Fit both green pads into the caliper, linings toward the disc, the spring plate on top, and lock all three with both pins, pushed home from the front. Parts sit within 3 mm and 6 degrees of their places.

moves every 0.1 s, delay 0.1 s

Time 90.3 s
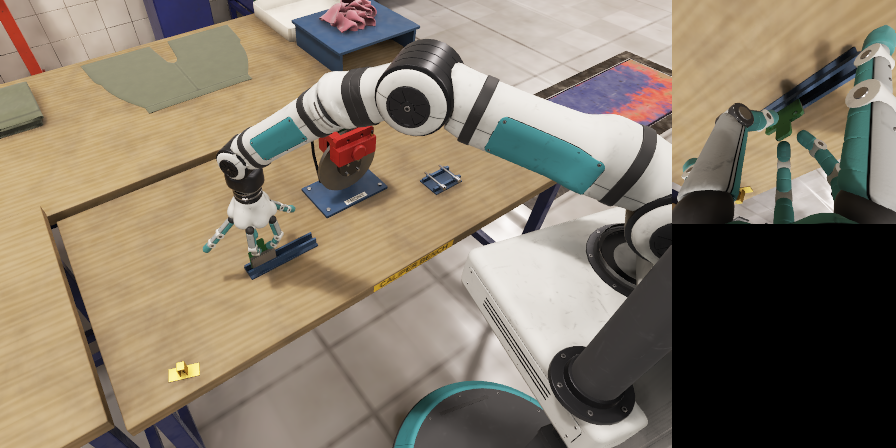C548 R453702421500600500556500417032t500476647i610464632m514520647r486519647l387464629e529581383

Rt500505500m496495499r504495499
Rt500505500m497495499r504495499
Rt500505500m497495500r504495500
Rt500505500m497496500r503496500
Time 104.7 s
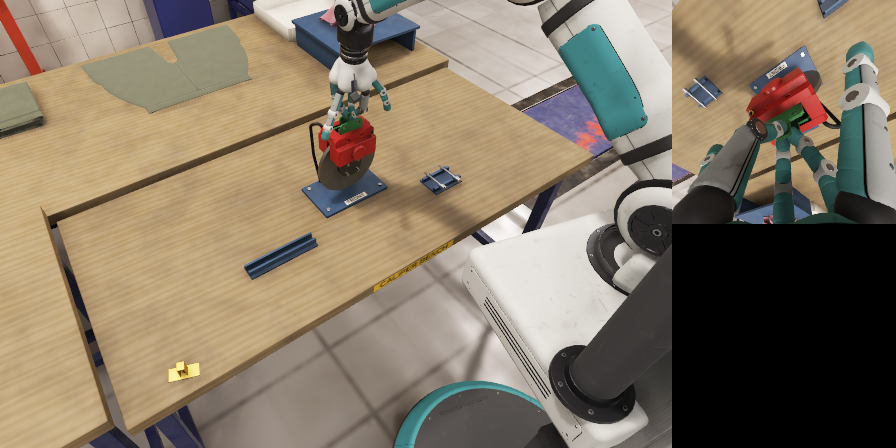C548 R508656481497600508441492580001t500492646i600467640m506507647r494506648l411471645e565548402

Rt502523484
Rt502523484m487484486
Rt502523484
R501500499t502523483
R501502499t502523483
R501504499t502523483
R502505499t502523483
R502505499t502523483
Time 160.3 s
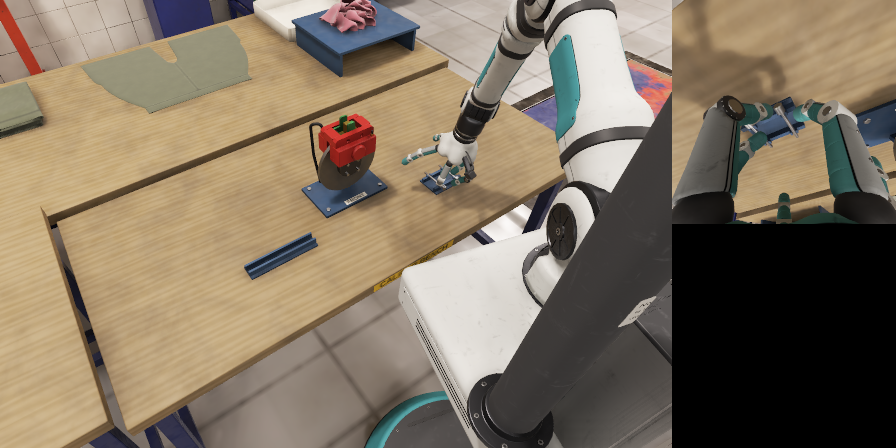C548 R573707483487598518434478572158t500465646i529491647m567592631r431595630l471490646e581561416

R502501496501509502500
R502501497501506501500
R501500498
R500499499500501500500
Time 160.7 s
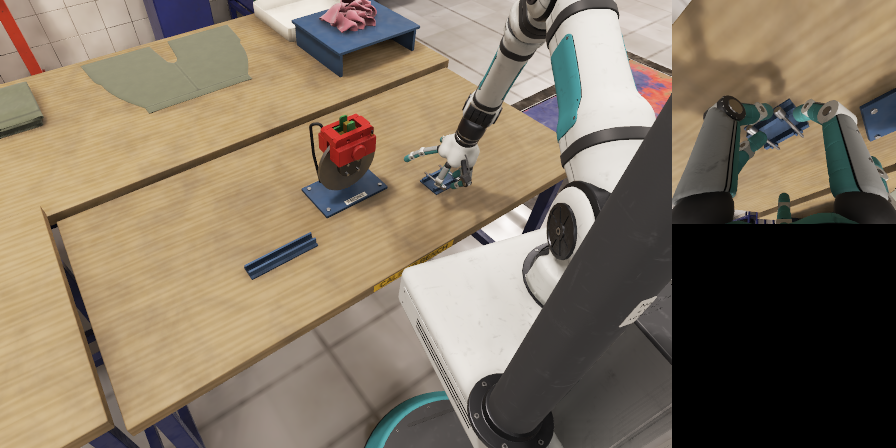C548 R573708482487597520445476580158t500465646i529491647m567592631r431595630l471490646e582561416

hold
hold
R501501499
R501503499
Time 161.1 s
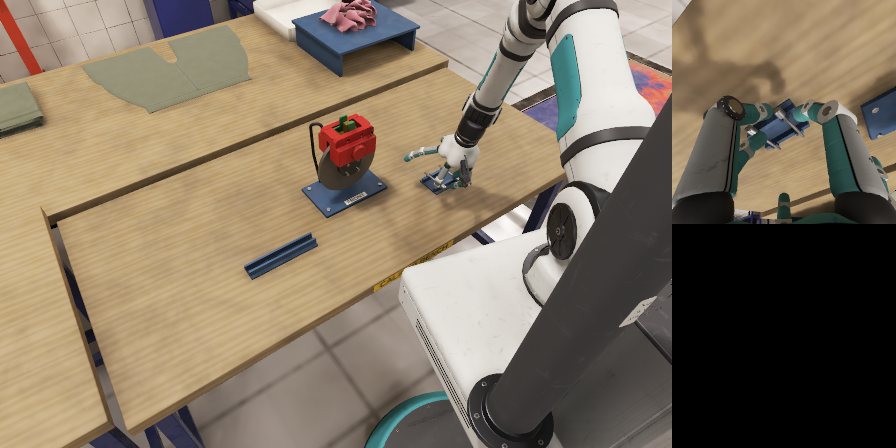C548 R573708482487597520446476581158t500465646i529491647m567592631r431595630l471490646e581561416

R500505499
R500505499
R500506500
R500506500
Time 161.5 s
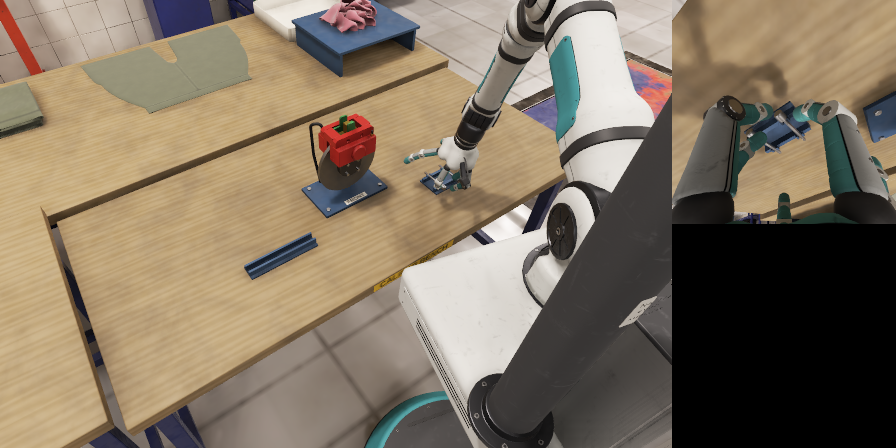C548 R573710482487597520446476581158t500465646i529491647m567592631r431595630l471490646e581562417

R500506500
R500506499
R500506499
R501506500
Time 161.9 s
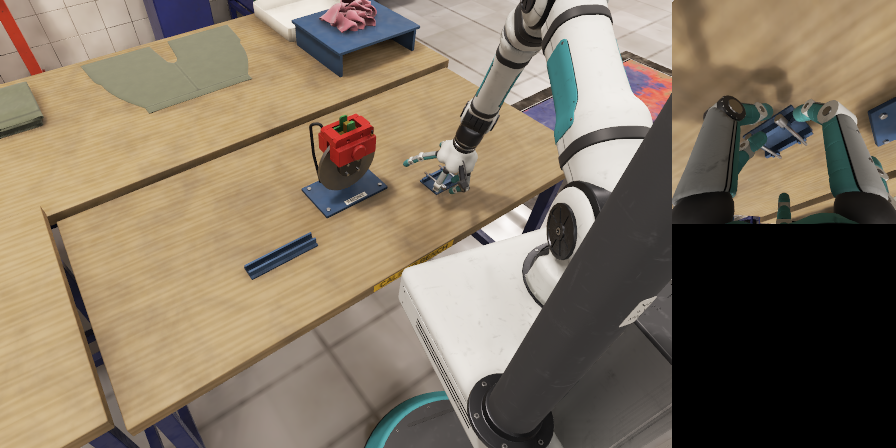C548 R573713482487597520446476581158t500465646i529491647m567592631r431595630l471490646e581565418

R501506500
R500506499
R500504499
R500502500
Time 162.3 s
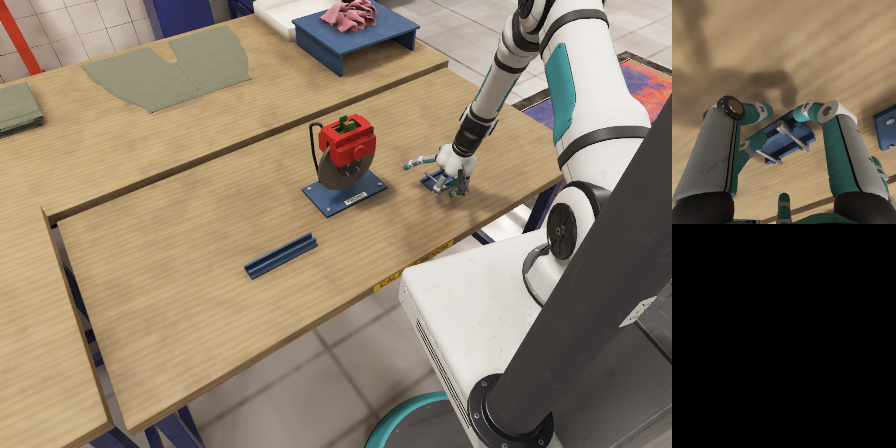C548 R573716483487597520446476581158t500465646i529491647m567592631r431595630l471490646e581567419

hold
hold
hold
Rt500511501i494502501l506502501
hold
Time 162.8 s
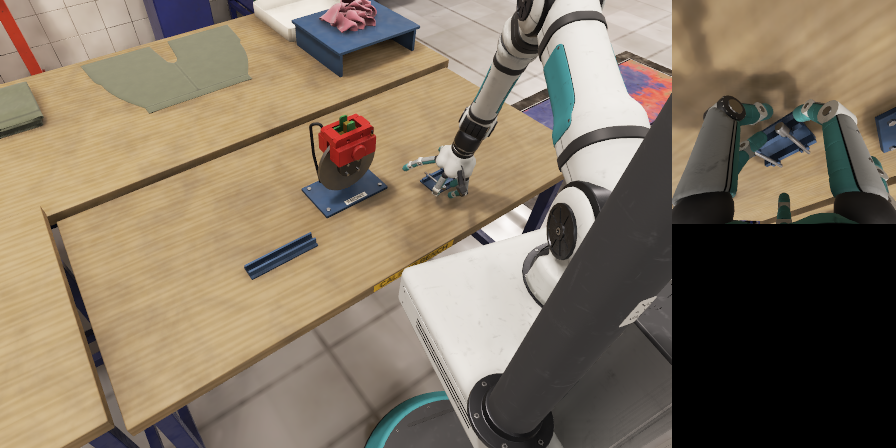C548 R573717483487597520446476581158t500465646i529491647m567592631r431595630l471490646e581568419

Rt500510500i494502501l506502501
Ri494502500l506502500
Ri494502500l506502500
Ri494502500l506502500
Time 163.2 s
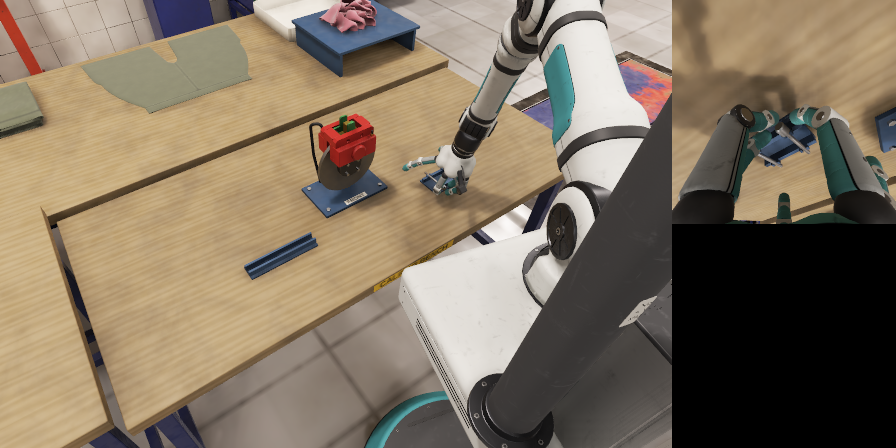C548 R573717483487597520446476581153t500477647i523493648m567592631r431595630l477493648e581568419

Ri494502500l506502500
Ri494502500l506502500
Ri494502500l506502500
Ri494502499l506502499
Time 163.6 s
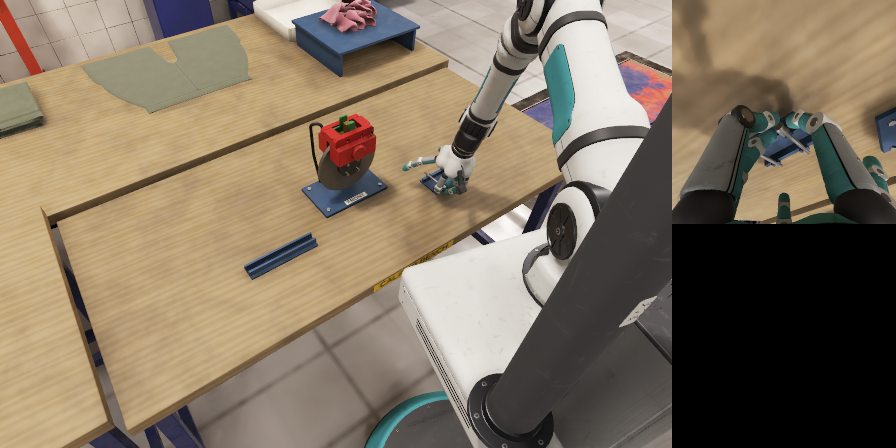C548 R573717483487597520446476581153t500478647i516495648m567592631r431595630l484495648e581568419

Ri493502498l507502499
Ri491502497l507502498
Rt500504500i490502496l508502498
Rl510502496
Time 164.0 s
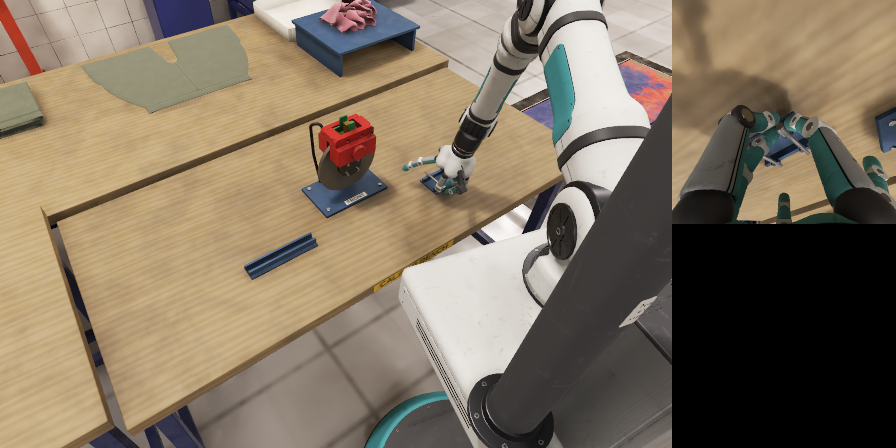C548 R573717483487597520446476581153t500478647i513497649m567592631r431595630l487496649e581568419

Ri491501496
hold
hold
hold
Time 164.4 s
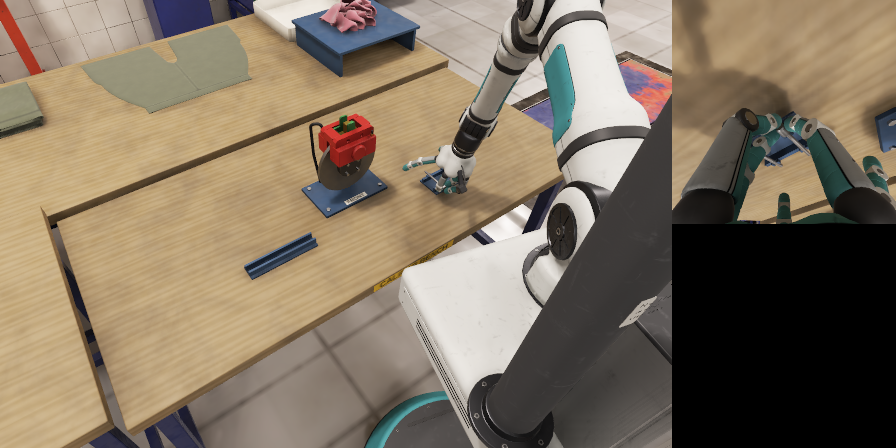C548 R573717483487597520446476581150t500482647i512497649m567592631r431595630l487497650e581568419

hold
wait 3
R500498499
R500495499
R500493499
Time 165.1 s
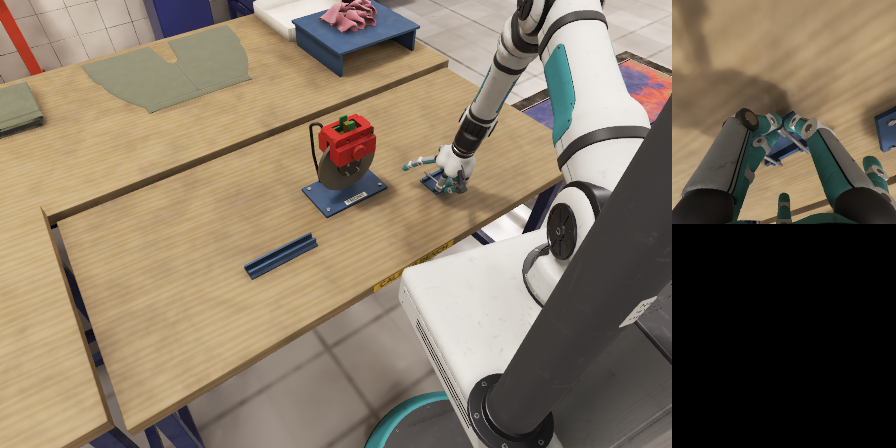C548 R573717483487597520446476581150t500482647i512497649m567592631r431595630l487497650e581567419

R500491499
R501491499
R501491499
R501491499
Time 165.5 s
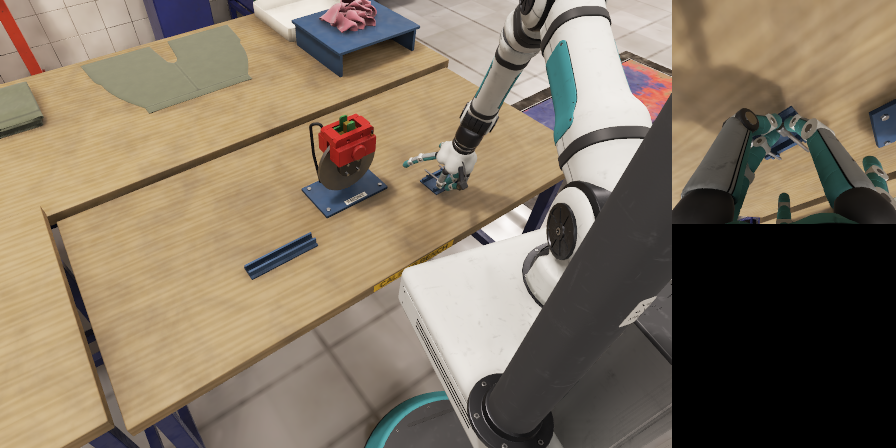C548 R573713483487597520446476581150t500482647i512497649m567592631r431595630l487497650e581565418

R500490499
R500491499
R500491500
R500493500
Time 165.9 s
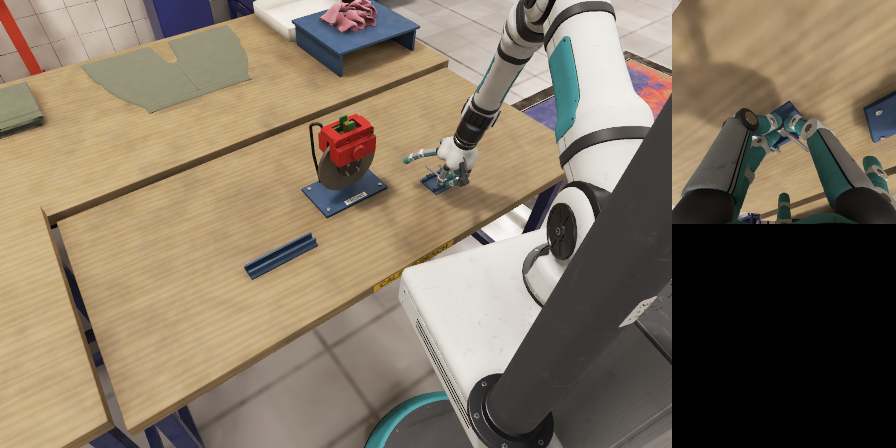C548 R573710483487597520446476581150t500482647i512497649m567592631r431595630l487497650e581562417

R501495499
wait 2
R500499499
hold
R500497499
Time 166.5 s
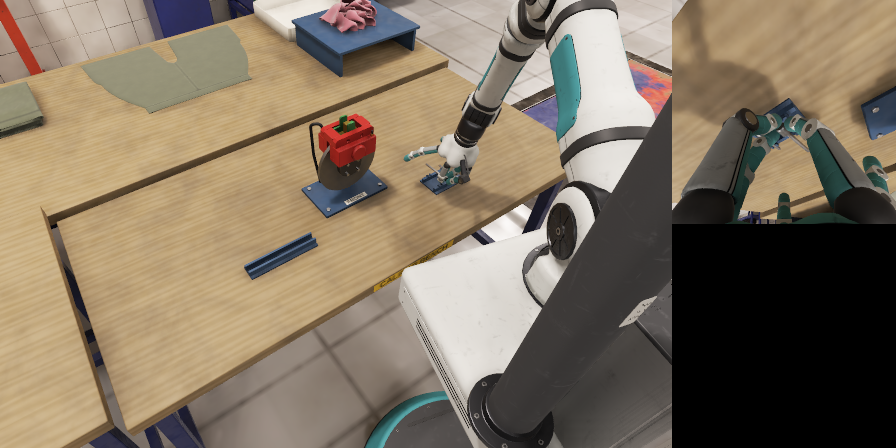C548 R573708483487597520446476581150t500482647i512497649m567592631r431595630l487497650e581561416

R501490498
R501482497
R500474495501500501500
R498469494
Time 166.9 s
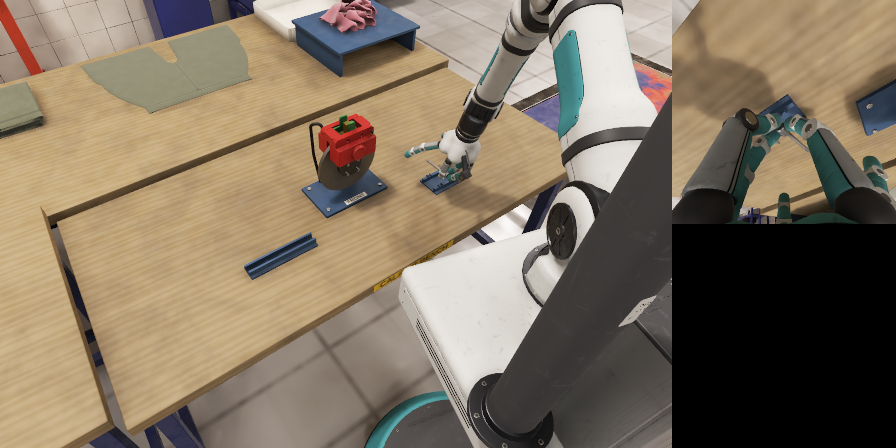C548 R573703482487597520446476581150t500482647i512497649m567592631r431595630l487497650e581558414

R495466492501500501500
R493466491
R491467490
R490468489
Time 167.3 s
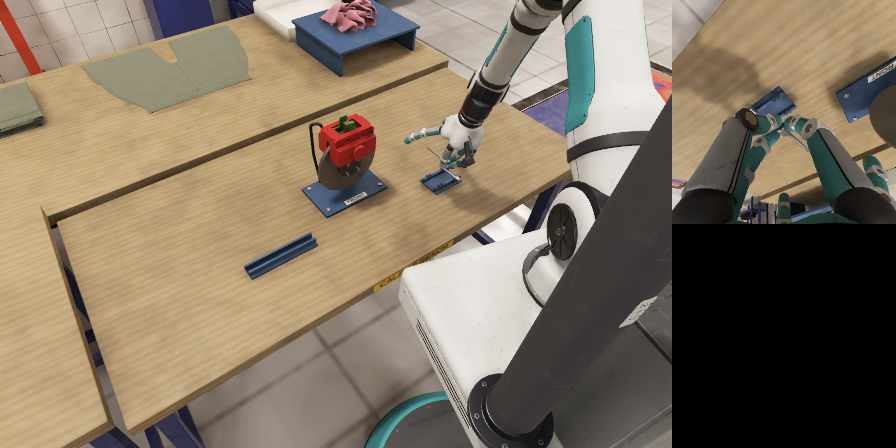C548 R571689479486597522446474580150t500482647i512497649m567592631r431595630l487497650e581547407

R487469487501500501500
R485471485
R482475484500500500500
R479477484
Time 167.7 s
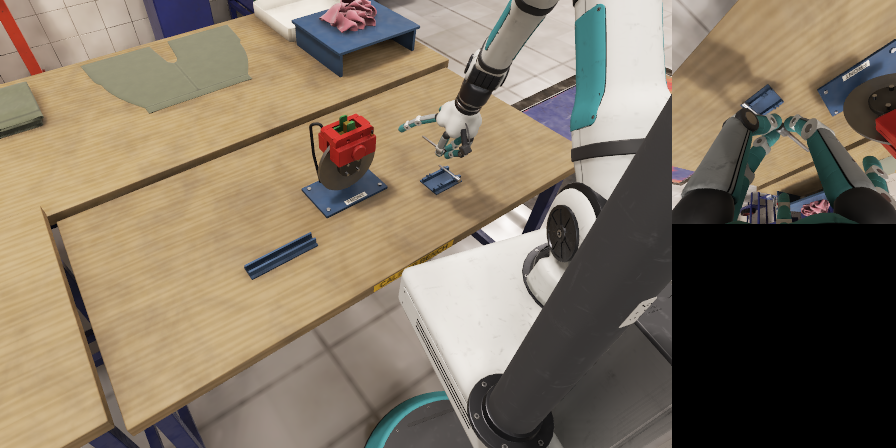C548 R565677473485596523447473580150t500482647i512497649m567592631r431595630l487497650e578537398

R477479484
R476481484
R475484483
R474486482
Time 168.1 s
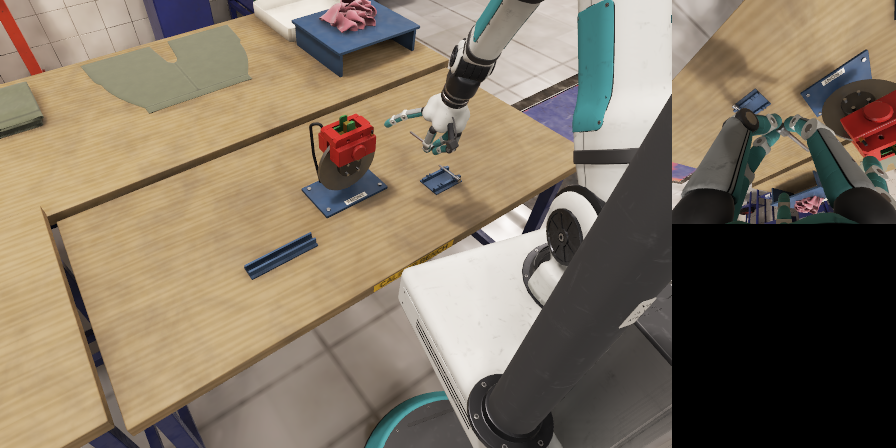C548 R555669467486596523447473580150t500482647i512497649m567592631r431595630l487497650e574530389

R473490482
R472493483
R471497483
R470499483
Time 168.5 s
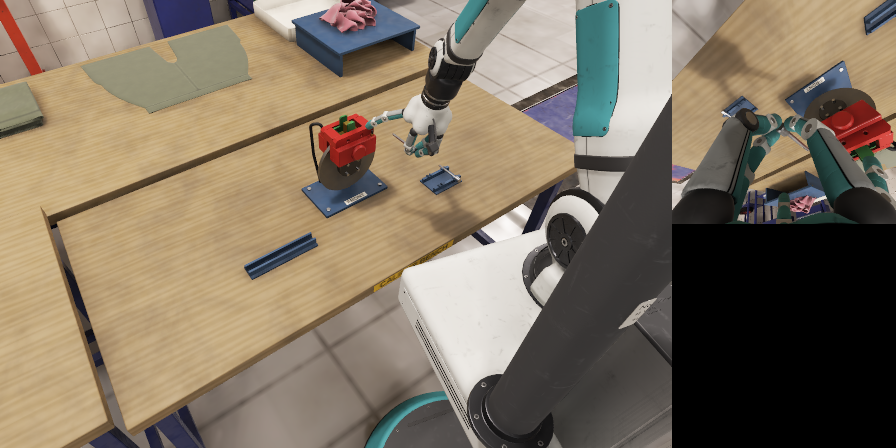C548 R543665459486596523447473580150t500482647i512497649m567592631r431595630l487497650e569526383

R470501483
R470502484
R470503488
R472504492
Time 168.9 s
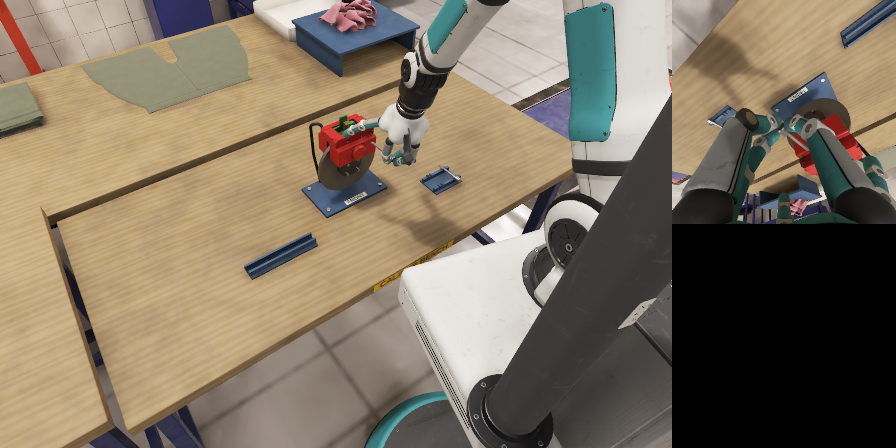C548 R529666453486596522446473580150t500482647i512497649m567592631r431595630l487497650e564526380

R478504498
R487504502
R495501503
R499499501
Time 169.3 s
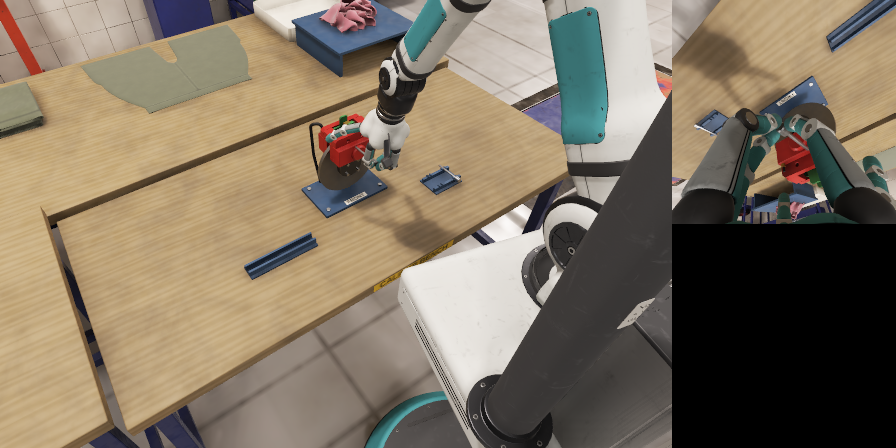C548 R521668452486596522446473580150t500482647i512497649m567592631r431595630l487497650e559528381

R501499499
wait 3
R502499500
R503499500
hold
